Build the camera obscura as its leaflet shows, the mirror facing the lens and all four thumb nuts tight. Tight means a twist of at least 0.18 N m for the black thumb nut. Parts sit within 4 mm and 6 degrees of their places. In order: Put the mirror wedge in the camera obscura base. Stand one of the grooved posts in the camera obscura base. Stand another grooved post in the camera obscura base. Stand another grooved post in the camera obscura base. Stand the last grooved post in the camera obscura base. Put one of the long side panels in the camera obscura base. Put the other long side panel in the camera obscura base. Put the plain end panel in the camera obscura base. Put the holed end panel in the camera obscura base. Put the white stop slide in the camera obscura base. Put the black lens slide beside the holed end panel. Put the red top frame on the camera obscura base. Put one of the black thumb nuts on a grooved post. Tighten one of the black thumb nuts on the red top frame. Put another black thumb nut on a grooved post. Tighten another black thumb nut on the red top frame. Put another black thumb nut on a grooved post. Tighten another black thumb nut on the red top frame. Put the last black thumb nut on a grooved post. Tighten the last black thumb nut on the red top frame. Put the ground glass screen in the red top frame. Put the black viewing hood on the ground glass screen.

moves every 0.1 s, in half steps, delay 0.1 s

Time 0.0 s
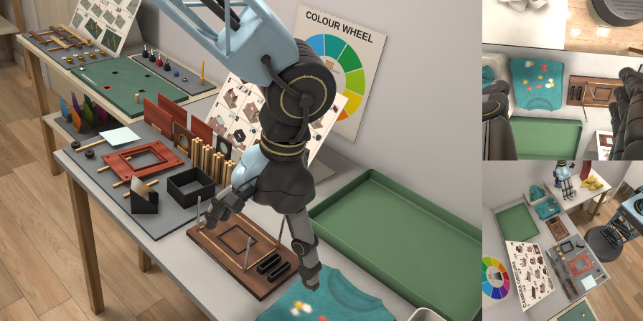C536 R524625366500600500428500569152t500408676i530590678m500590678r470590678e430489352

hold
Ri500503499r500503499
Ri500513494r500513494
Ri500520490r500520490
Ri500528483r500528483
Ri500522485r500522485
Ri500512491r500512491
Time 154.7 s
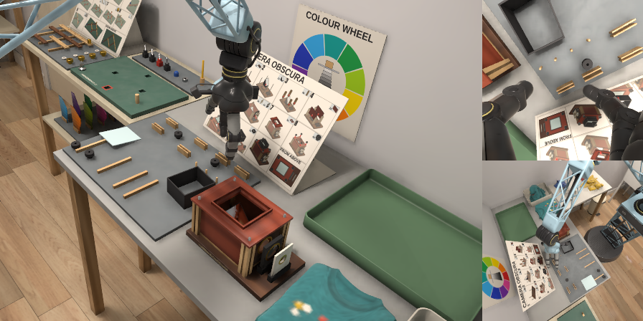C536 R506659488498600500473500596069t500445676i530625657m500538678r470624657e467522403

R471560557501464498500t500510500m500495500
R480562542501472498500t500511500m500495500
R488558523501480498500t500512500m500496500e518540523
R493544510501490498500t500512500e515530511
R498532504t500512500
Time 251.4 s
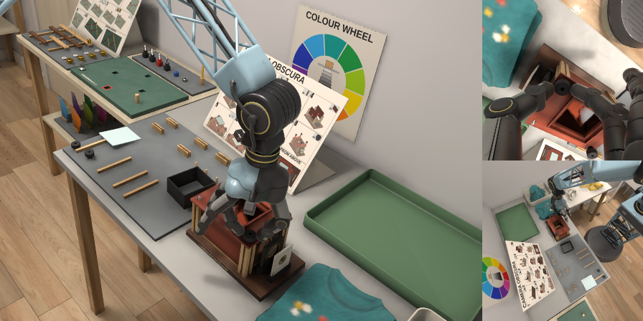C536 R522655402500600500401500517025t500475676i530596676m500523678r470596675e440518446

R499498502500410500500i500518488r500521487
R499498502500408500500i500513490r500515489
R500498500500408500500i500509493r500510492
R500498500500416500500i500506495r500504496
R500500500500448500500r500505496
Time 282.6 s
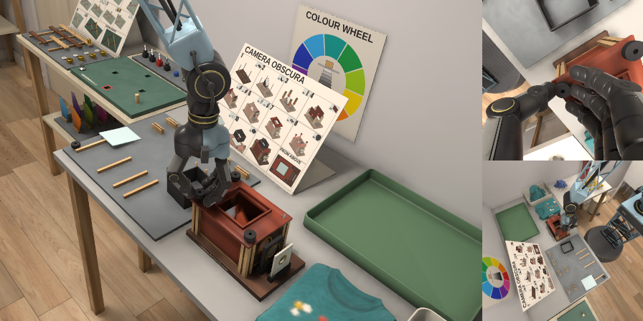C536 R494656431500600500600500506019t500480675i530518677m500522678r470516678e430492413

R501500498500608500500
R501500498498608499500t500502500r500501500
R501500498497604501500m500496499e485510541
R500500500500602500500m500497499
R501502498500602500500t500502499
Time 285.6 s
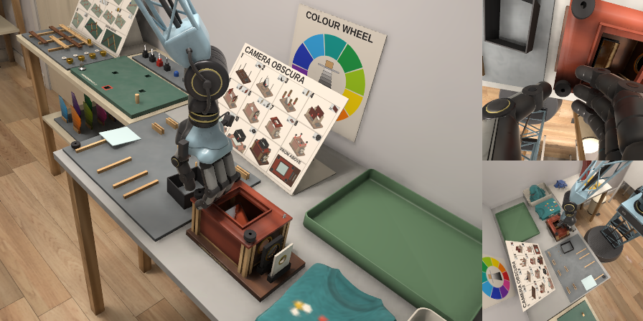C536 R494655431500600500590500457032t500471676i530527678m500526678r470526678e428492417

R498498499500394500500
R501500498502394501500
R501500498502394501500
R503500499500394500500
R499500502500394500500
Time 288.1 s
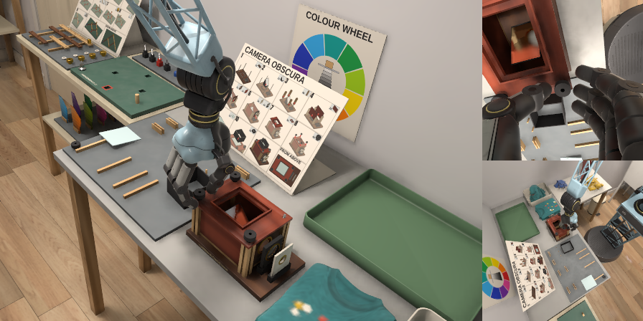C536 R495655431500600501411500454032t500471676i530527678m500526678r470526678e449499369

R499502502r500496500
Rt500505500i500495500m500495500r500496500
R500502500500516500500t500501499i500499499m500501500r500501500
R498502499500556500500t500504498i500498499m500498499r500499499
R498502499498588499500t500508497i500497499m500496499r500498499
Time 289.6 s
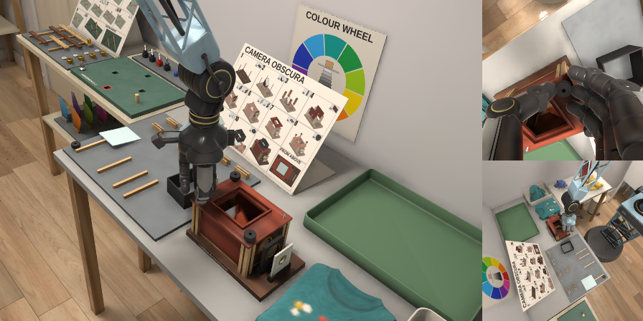C536 R494656430500600500499500600021t500479675i530516676m500523678r470518677e437492396

R499500502500606500500
R499500502498606499500
R502502501498608499500m500496499
R501502503500608500500t500504499m500497500
R499500502500606500500r500501500
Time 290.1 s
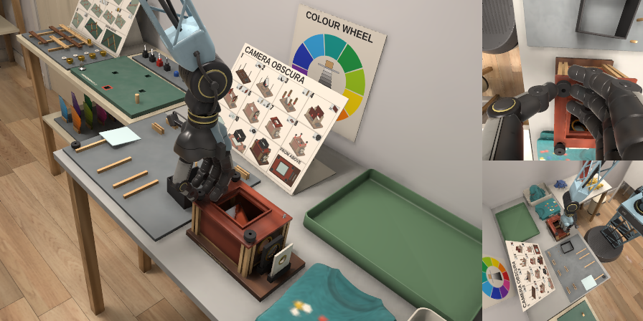C536 R494656431500600500579500562016t500481674i530516676m500520677r470518677e433491406

R502500501500606500500t500503499i500501501
R502502501500606500500
R502502501500606500500t500502500
R502500501500606500500m500497499
R502500501500604500500
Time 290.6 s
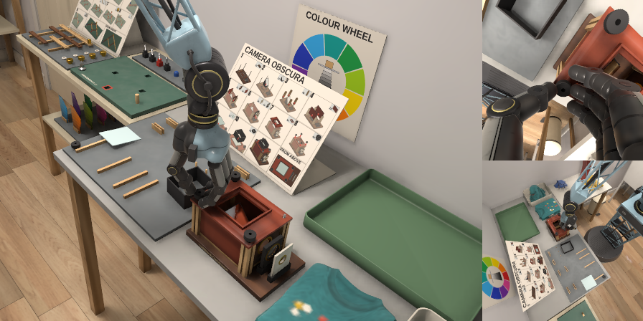C536 R494656431500600501590500457019t500479675i530517677m500521678r470519677e427492420

R500502500500602500500m500498499r500501501
R501502498497600501500t500503499i500501500
R501502498497600501500
R503504499498602499500
R501502498500602500500
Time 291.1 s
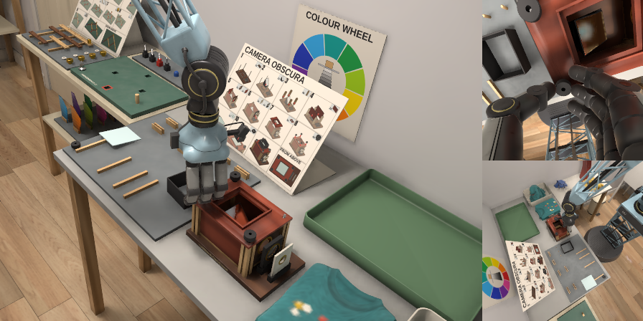C536 R494655431500600500516500401022t500478676i530517677m500523678r470520678e422496432

R501502498500602500500
R502502496498600499500t500505498i500499500
R499502497497598501500
R499502497500582500500
R499502497500544500500t500506498m500496499
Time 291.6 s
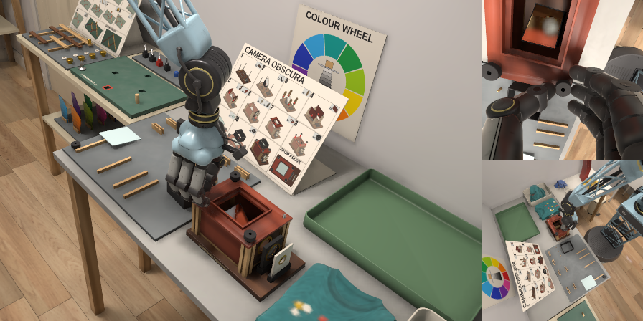C536 R495656431500600500430500428021t500478676i530517677m500523678r470520678e417501445

Rr500499499
hold
hold
R499500497500500500500t500504499m500497500
R499498497499494502500t500501500m500499500r500501501
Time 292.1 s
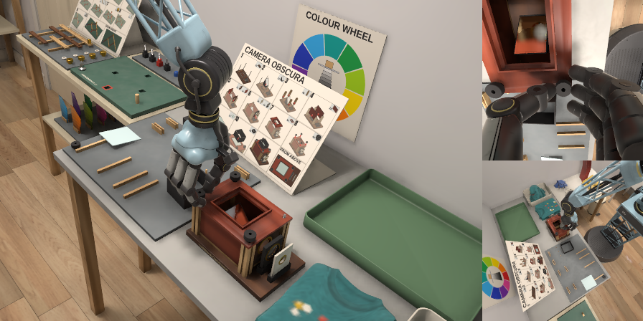C536 R495656431500600501422501438022t500478676i530517677m500523678r470519677e417501446

R499498497499458502500t500499500i500501500m500501500
R499500497500420500500r500502501
R499500497500402500500t500499500i500502500m500501500r500502500
R498500499500398500500i500502500m500502500
R498500499500398500500t500497499i500505500m500504500r500505500
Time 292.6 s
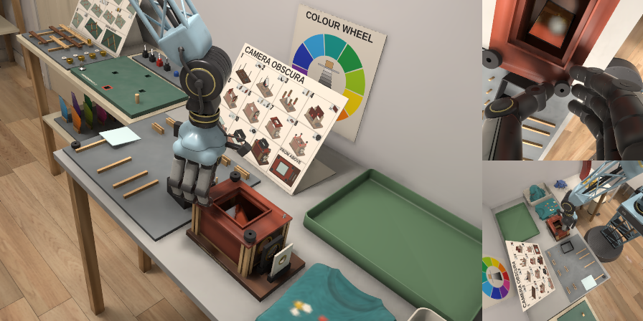C536 R495655431500600500479500402025t500476676i530518677m500524678r470521678e421497436

R498498499500398500500t500495499i500507500r500505500
R500498500500398500500t500495499i500507500
R500498500502398501500t500497500i500505501m500500499
R502498501502400501500t500499500r500501500
R500500500500400500500m500499500
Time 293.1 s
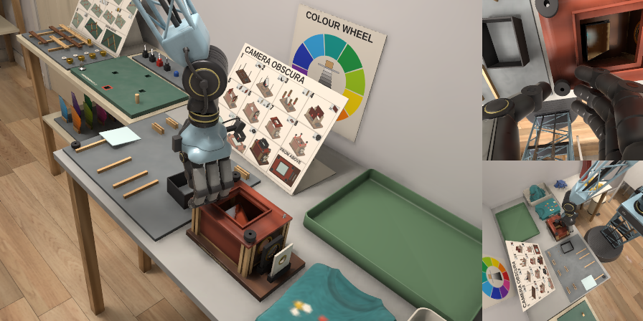C536 R495655431500600500568500427033t500471675i530526678m500527678r470526678e425493423

R500500500500398500500
R500500500500398500500
R501498498502398501500
R498500499502396501500
R500500500500396500500
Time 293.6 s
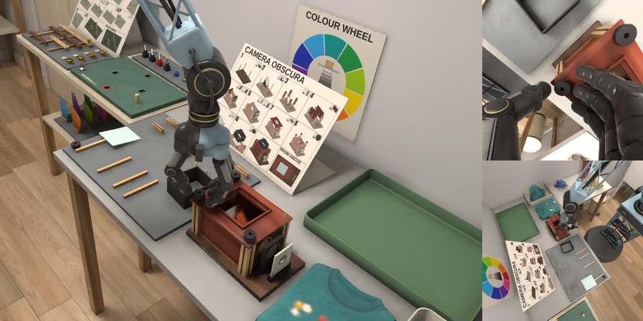C536 R494655431500600500600500506033t500471675i530527678m500526678r470526678e429492414

R500500500500394500500
R499500502500394500500
R500500500500394500500
R500500500500394500500
R500500500500394500500
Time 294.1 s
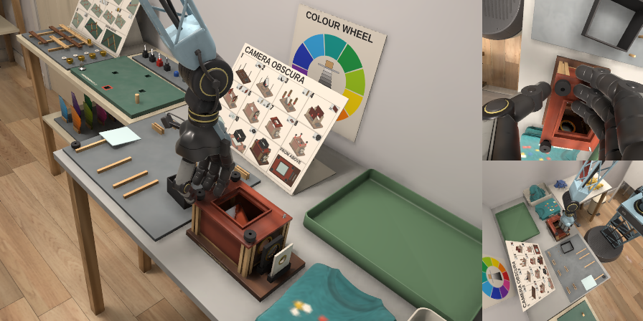C536 R494655431500600500548500588033t500471675i530527678m500526678r470526678e434491403

R500500500500394500500
R500502500499394502500
R500502500499394502500
R500500500502396501500
R498498499502398501500
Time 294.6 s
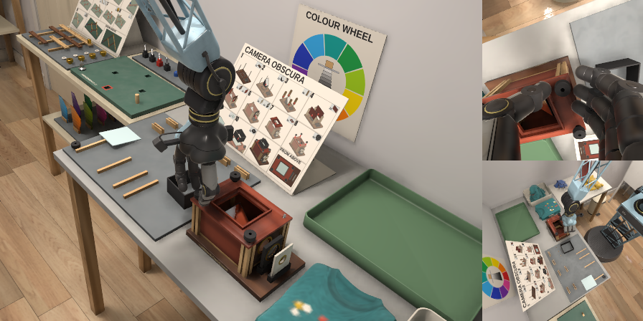C536 R494655431500600499451501587033t500471675i530527678m500526678r470526678e439493391

R498500499500400500500
R500502500500400500500
R500500500500398500500
R501500498502398501500
R498500499502400501500
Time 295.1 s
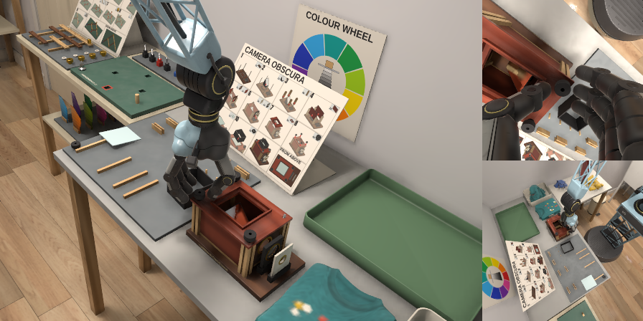C536 R494655431500600500400500509033t500471675i530527678m500526678r470526678e444495379

R500500500500404500500
R500500500500438500500
R500502500500478500500
R500500500
hold
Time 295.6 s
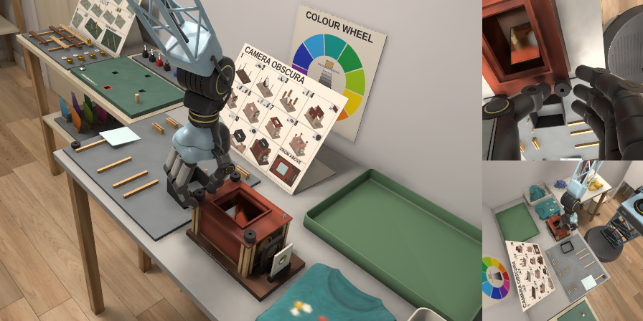C536 R494655431500600500411500454033t500471675i530527678m500526678r470526678e448499370

Ri500498500m500498500r500499500
Rt500504500i500495500m500495500r500496500
Ri500494500m500495500
Ri500495500m500495500r500496501
R500502500500504500500t500504501r500496501
R500502500500538500500t500504501m500499500r500497500
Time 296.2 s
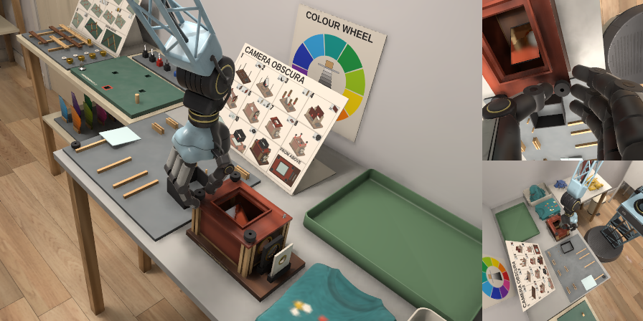C536 R494655431500600500411500455024t500474675i530521678m500522678r470522678e448499370

R499500502500578500500t500501500m500499499r500499499
R499500502500598500500t500503498i500497499m500497499r500498499
R500500500500602500500t500506497i500496498m500494498r500497498
R500500500500602500500t500507497i500496499
R500500500500602500500i500497499m500494498r500497499
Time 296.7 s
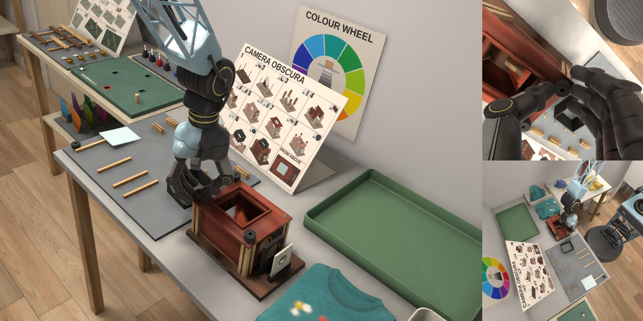C536 R494656431500600500402500521022t500476675i530518677m500521678r470519677e444495379

R500500500500602500500t500507498i500497500m500493499r500498500
R500500500498600499500m500493498r500498500
R500500500498602499500m500492498
R500500500500604500500t500507498r500498500
R500500500500606500500r500499500
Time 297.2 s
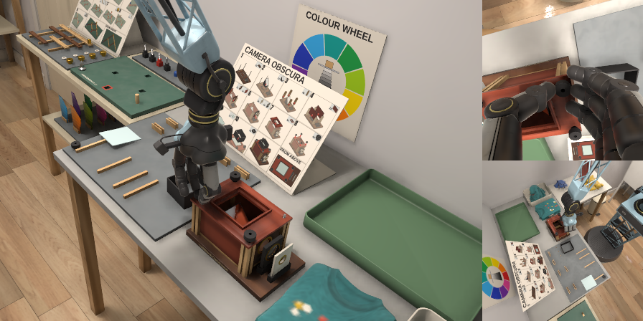C536 R494656431500600500471500596021t500477675i530514677m500521678r470515676e438492394

R500500500500606500500t500506498
R499502502500606500500t500505499m500492498
R500502500500608500500t500504499
R500500500499608502500m500493498r500501500
R500500500499606502500t500504499i500501500
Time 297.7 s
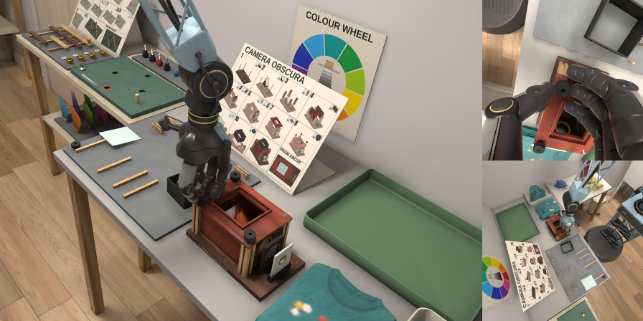C536 R494656431500600500566500575021t500477675i530514677m500522678r470515676e433491405

R500502500498606499500t500503499m500494498
R500502500498606499500
R500500500500606500500m500493498
R500502500500606500500
R500502500500606500500
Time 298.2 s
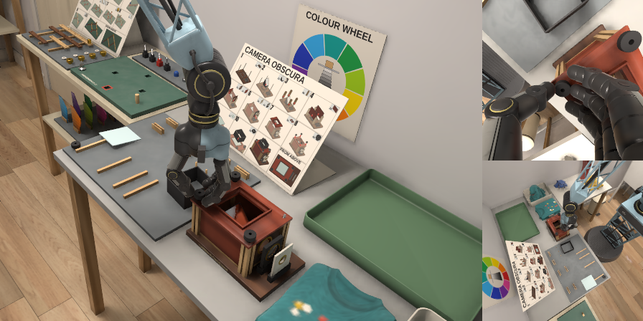C536 R494656431500600500600500494021t500477675i530515677m500521678r470516677e430492415

R500500500498604499500t500505498
R500500500498602499500i500499500
R498500499500600500500
R498500499500600500500t500506498m500493498
R500500500500602500500
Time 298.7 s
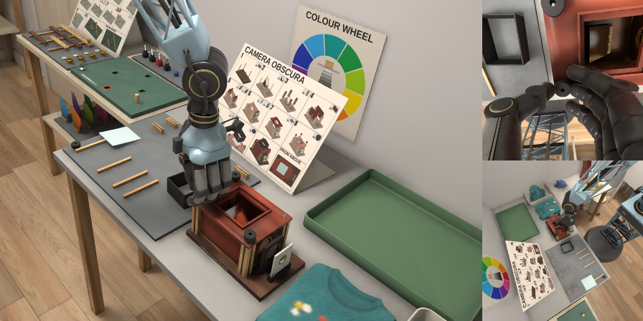C536 R494656431500600501542501409021t500477675i530514677m500521678r470516677e424495429

R500500500500602500500
R498500499500602500500t500505499
R500500500497600501500
R500500500497598501500
R500500500500594500500
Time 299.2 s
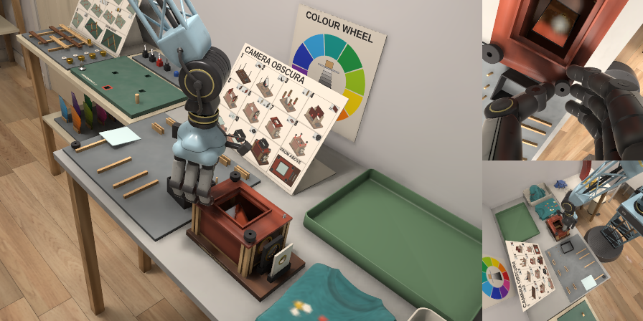C536 R494656431500600500450500414021t500477675i530514677m500521678r470516677e418500443

R498500499500560500500i500501500m500494498
R500500500500522500500t500504499r500500501
Rt500502499m500495499r500501501
Ri500502501m500495499
Rt500501499i500501500m500496499
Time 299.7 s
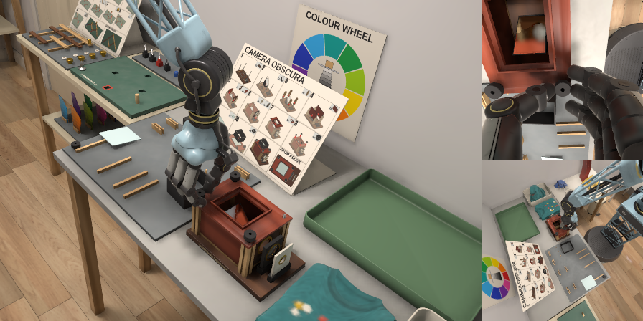C536 R494656431500600501422500438022t500476675i530515677m500521679r470516677e417502446

R500498500t500501500m500499499
R500496500500496500500t500501500i500499500m500500499
R500498500500462500500t500499500i500500499m500501500
R500498500500424500500i500501500m500501500r500501500
R501498498500406500500i500502500m500501500r500502500
R501500498500400500500t500497500i500504501m500503500r500504500
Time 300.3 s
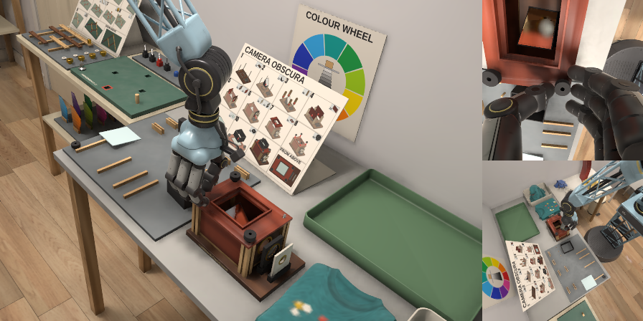C536 R494655431500600500443500418024t500475676i530515677m500523679r470516677e418500442

R500500500500398500500t500495500i500508501m500505500r500508500
R498500499500398500500i500509500m500504499r500508500
R498498499500398500500t500498500i500507500m500502499
R500498500500398500500
R502498501502400501500i500502501
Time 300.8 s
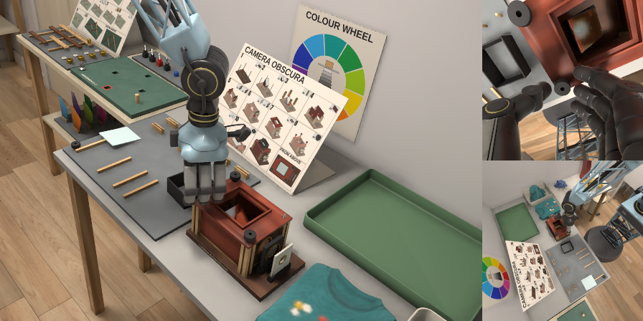C536 R494655431500600499543500410033t500471676i530525677m500527678r470525677e424494427

R500500500502400501500
R500500500500398500500
R500500500500398500500
R500498500502398501500
R501500498502398501500
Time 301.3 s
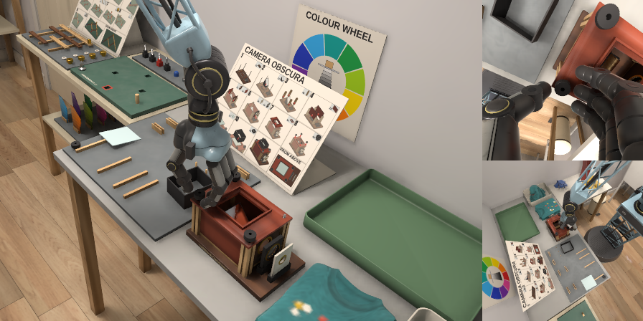C536 R494655431500600500599500484033t500471676i530527678m500527678r470526677e429492415

R501500498500396500500
R500500500500394500500
R500498500500394500500
R500498500500394500500
R497500501500394500500
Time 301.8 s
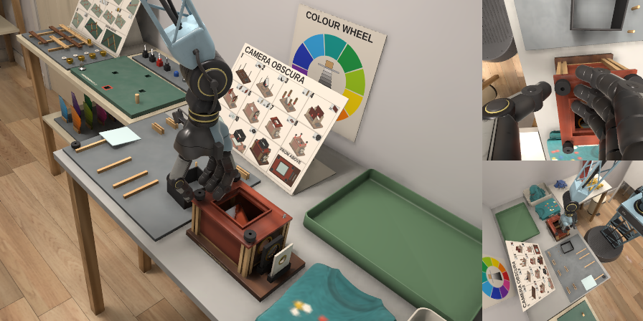C536 R494655431500600500566500575033t500471676i530527678m500527678r470526677e433491404

R498500499502394501500
R501500498502394501500
R501500498500396500500
R500500500500398500500
R499500502500398500500
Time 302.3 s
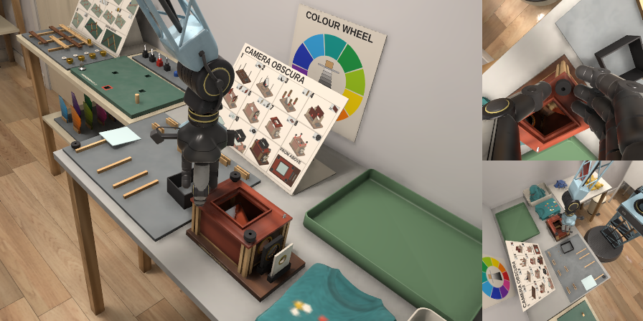C536 R494655430500600500482500598033t500471676i530526678m500527678r470526677e437492394

R500500500500400500500
R500500500500400500500
R500500500500398500500
R501500498500398500500
R502500501500400500500
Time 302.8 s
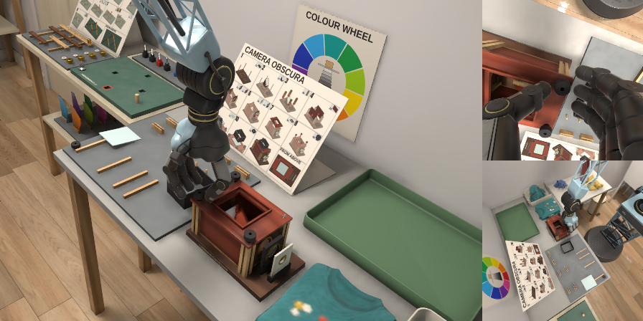C536 R494655430500600500405500532033t500471676i530527678m500527678r470526677e444495380

R500500500500400500500
R500502500500400500500
R500500500500428500500
R500500500502470501500
hold
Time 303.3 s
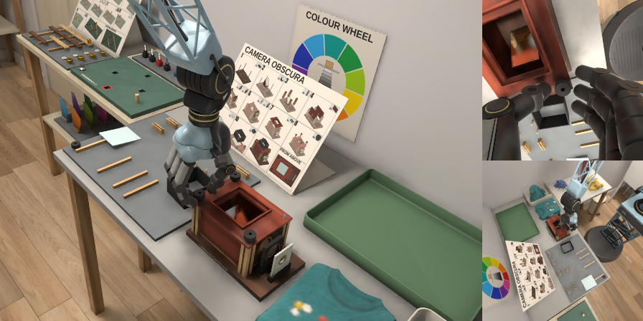C536 R495655430500600500410500457033t500471676i530526678m500527678r470526677e448498371

R500500500500502500500
hold
Ri500499500
R498500499t500504500i500496500m500497500r500497500
R498502499t500505500i500495500m500496500
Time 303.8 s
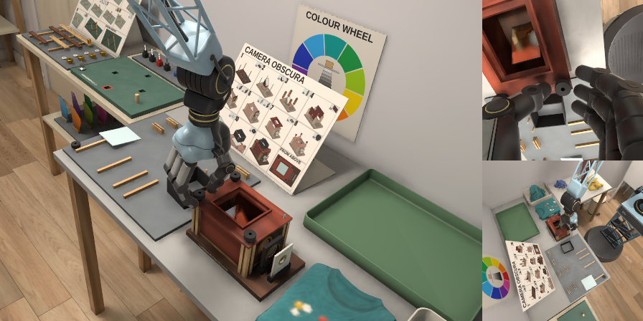C536 R495655431500600500411500455033t500471676i530526678m500527678r470526677e448498370

Ri500495500r500496500
R500502500t500505500i500496500m500496500r500496501
R500502500500530500500m500496500
R500502500500572500500t500501499i500499499m500501500r500501500
R499502502500596500500t500504498i500498499m500499499r500500499
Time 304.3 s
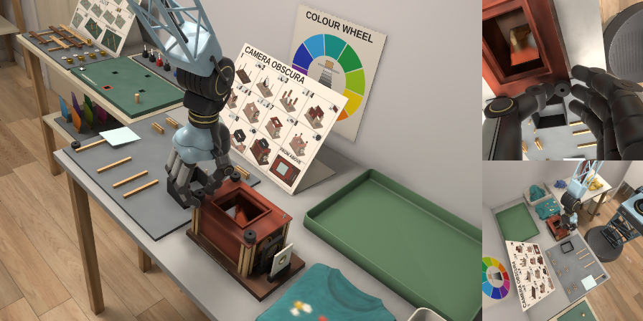C536 R495656431500600500405500470023t500476676i530520678m500522678r470521678e447497374

R498500499500602500500t500508497i500497499m500497499r500498499
R499500497500602500500i500497499
R498500499499602502500t500508498i500497499m500496499r500497499
R498500499499602502500t500508498m500495499
R498500499500602500500i500498500
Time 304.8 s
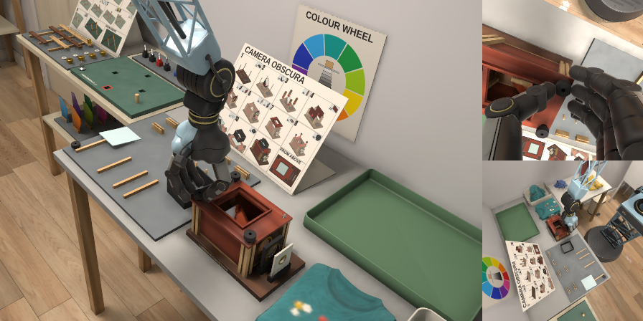C536 R495656431500600501415500553022t500478675i530517677m500523678r470519677e443494384

R496500500500602500500m500493499r500499500
R496500500499604502500m500493498
R497500501499606502500i500499500r500498500
R497502501498606499500i500499500r500499500
R497502501498606499500
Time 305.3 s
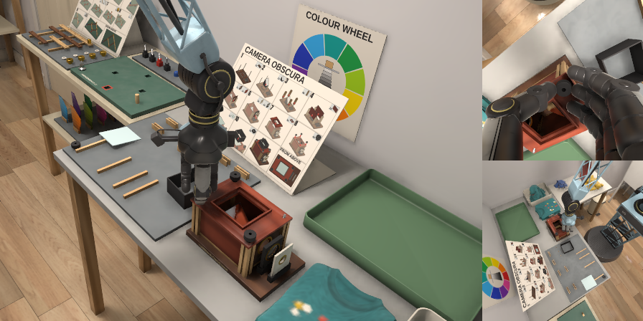C536 R494656430500600500497500600021t500479675i530515677m500523678r470518677e437492395

R499500502500606500500t500506498
R501500503500606500500t500505498
R499500502500608500500i500501500r500501500
R499500502500608500500
R499500502500606500500
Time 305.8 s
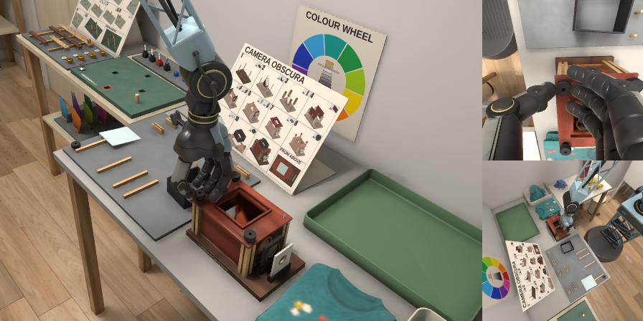C536 R494656430500600500583500555021t500479675i530514677m500523678r470517677e432491408

R502500501500606500500
R502500501500606500500t500507498i500499500r500499500
R502500501500606500500
R502500501500604500500
R502500501498602499500
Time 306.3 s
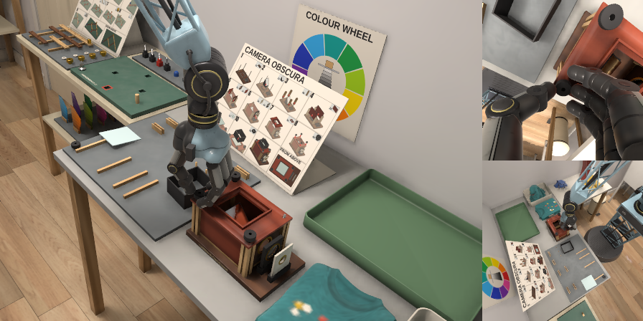C536 R494656431500600501587501450021t500478675i530515677m500523678r470517677e427493422

R501500498498602499500
R501500498500602500500t500506498r500501500
R501500498500600500500i500501500
R501500498500600500500t500505499m500495499
R501502498497602501500
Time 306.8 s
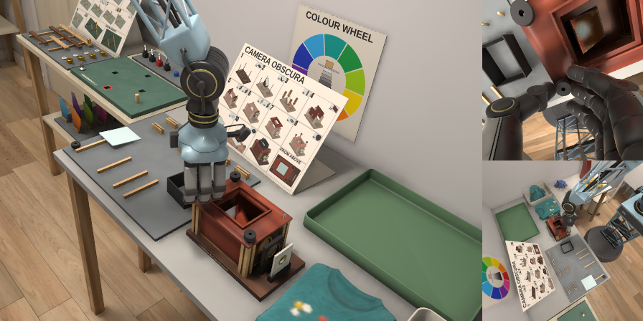C536 R494656431500600501518501402021t500478675i530514677m500523678r470518677e423495431

R501502498497602501500
R501502498498600499500
R499502497500596500500t500504499r500501501
R499502497500568500500t500503499i500501501m500496499
R499502497500530500500
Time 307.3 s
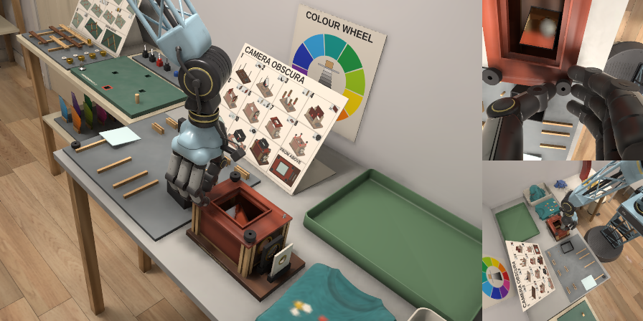C536 R494655431500600501431501428021t500478676i530515677m500522678r470518677e417501445

Rt500502499m500497499r500501500
Ri500501500
Rt500502499
Rt500501500m500499500
Rt500501500m500501500
R497488501t500499500
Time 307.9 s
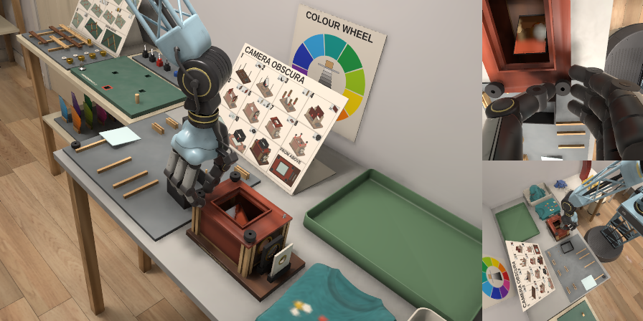C536 R494655431500600501422501438022t500477676i530517677m500522678r470520677e417502446

R491470505499498502500i500501500m500501500r500501500
R466466525500496500500t500499500i500502500m500502500r500502500
R434476552498494499500t500496500i500508500m500505500r500505500
R411488571498492499500t500495500i500509501r500506501
R404496579500490500500m500503500
